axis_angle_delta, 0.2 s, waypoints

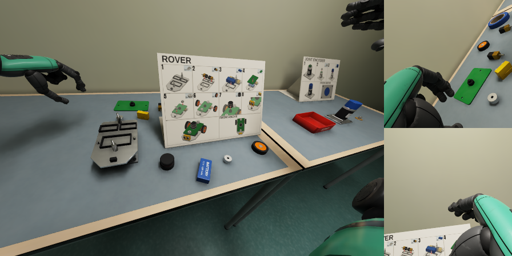R 394 -451 1184, 58 63 -51, 81 -39 44, 96, tips 15 -12 123, 21 106 124, 4 106 125, -13 107 122, -28 104 102. L 697 150 937, 27 -27 -92, -64 66 -39, 42, tips 15 -19 124, 23 -75 126, 6 -75 125, -10 -40 66, -21 -39 59. Base. Head -23 22. Camera 226 -36 1146, 69 -35 -63, -36 -92 12

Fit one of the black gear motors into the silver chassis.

right position: 0.0 0.0 0.0; rotation: 0.10 -0.02 0.99 0.1
left position: 2.7 -1.7 -2.9; rotation: 0.74 -0.14 -0.65 17.8; gripper: 4.2; thumb: 0.0 0.0 0.0; index: 0.0 0.0 0.0; middle: 0.0 0.0 0.0; ring: 0.0 0.0 0.0; little: -0.1 0.0 -0.1
